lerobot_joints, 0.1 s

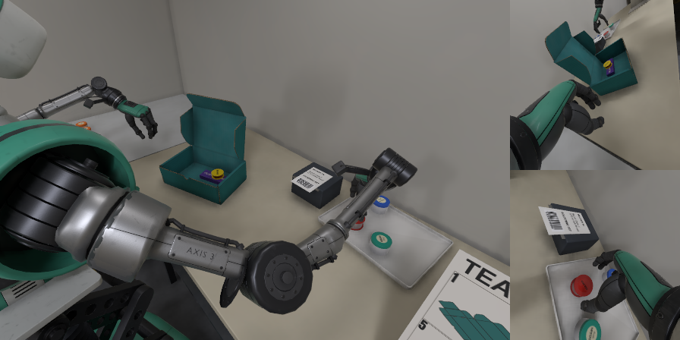R joints 43 53 -7 64 70 -73 -39, 574 -514 79, 0 0 -100, 93 36 0, 78, tips 14 0 124, 24 93 125, 7 94 125, -10 40 66, -21 39 60. L joints 43 58 -27 93 104 -72 -55, 522 258 123, 7 -20 -98, -34 92 -21, 23, tips 15 -28 125, 23 -65 126, 6 -66 126, -10 -40 66, -22 -39 60. Torso joints 220. Base. Camera -36 -558 576, 70 43 -57, 51 -86 -2
{"right_j1.pos": 42.6, "right_j2.pos": 52.7, "right_j3.pos": -6.6, "right_j4.pos": 64.4, "right_j5.pos": 70.3, "right_j6.pos": -73.1, "right_j7.pos": -38.9, "right_grip.pos": 81, "right_thumb_x.pos": 14.5, "right_thumb_y.pos": 0.2, "right_thumb_z.pos": 124.1, "right_index_x.pos": 23.9, "right_index_y.pos": 92.8, "right_index_z.pos": 125.3, "right_middle_x.pos": 6.6, "right_middle_y.pos": 93.6, "right_middle_z.pos": 125.0, "right_ring_x.pos": -9.6, "right_ring_y.pos": 40.4, "right_ring_z.pos": 65.6, "right_little_x.pos": -21.1, "right_little_y.pos": 38.8, "right_little_z.pos": 59.9, "left_j1.pos": 43.3, "left_j2.pos": 58.4, "left_j3.pos": -26.9, "left_j4.pos": 92.6, "left_j5.pos": 104.1, "left_j6.pos": -72.4, "left_j7.pos": -55.5, "left_grip.pos": 24, "left_thumb_x.pos": 15.1, "left_thumb_y.pos": -28.0, "left_thumb_z.pos": 124.6, "left_index_x.pos": 23.4, "left_index_y.pos": -65.5, "left_index_z.pos": 125.8, "left_middle_x.pos": 6.2, "left_middle_y.pos": -65.9, "left_middle_z.pos": 125.6, "left_ring_x.pos": -9.6, "left_ring_y.pos": -40.5, "left_ring_z.pos": 66.0, "left_little_x.pos": -21.6, "left_little_y.pos": -39.2, "left_little_z.pos": 59.9, "t1.pos": 220.5, "forward.pos": 0.0, "left.pos": 0.0, "turn_left.pos": 0.0}

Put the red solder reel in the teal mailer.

{"right_j1.pos": 42.1, "right_j2.pos": 52.8, "right_j3.pos": -6.5, "right_j4.pos": 64.9, "right_j5.pos": 70.2, "right_j6.pos": -72.8, "right_j7.pos": -38.6, "right_grip.pos": 81, "right_thumb_x.pos": 14.6, "right_thumb_y.pos": 0.2, "right_thumb_z.pos": 124.1, "right_index_x.pos": 23.9, "right_index_y.pos": 93.0, "right_index_z.pos": 125.3, "right_middle_x.pos": 6.6, "right_middle_y.pos": 94.0, "right_middle_z.pos": 124.8, "right_ring_x.pos": -9.7, "right_ring_y.pos": 39.8, "right_ring_z.pos": 64.9, "right_little_x.pos": -20.8, "right_little_y.pos": 38.7, "right_little_z.pos": 59.9, "left_j1.pos": 43.4, "left_j2.pos": 58.3, "left_j3.pos": -27.0, "left_j4.pos": 92.6, "left_j5.pos": 104.1, "left_j6.pos": -72.5, "left_j7.pos": -55.5, "left_grip.pos": 24, "left_thumb_x.pos": 15.2, "left_thumb_y.pos": -27.8, "left_thumb_z.pos": 124.7, "left_index_x.pos": 23.4, "left_index_y.pos": -65.7, "left_index_z.pos": 125.9, "left_middle_x.pos": 6.2, "left_middle_y.pos": -66.1, "left_middle_z.pos": 125.7, "left_ring_x.pos": -9.6, "left_ring_y.pos": -40.5, "left_ring_z.pos": 66.1, "left_little_x.pos": -20.5, "left_little_y.pos": -38.8, "left_little_z.pos": 59.7, "t1.pos": 220.5, "forward.pos": 0.0, "left.pos": 0.0, "turn_left.pos": 0.0}
